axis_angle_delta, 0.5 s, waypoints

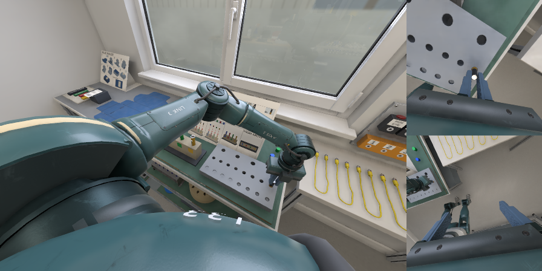R 380 -336 499, 0 0 -100, 0 -100 0, 110. L 476 -14 80, -1 0 -100, 36 -93 -1, 13. Base. Head 38 44. Camera 94 50 590, 57 44 -70, 61 -79 0

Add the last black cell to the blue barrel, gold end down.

left position: -0.4 3.2 6.7; rotation: -0.47 -0.64 0.61 0.1; gripper: 0.9
base: 0.0 0.0 0.0
head: -0.1 0.0
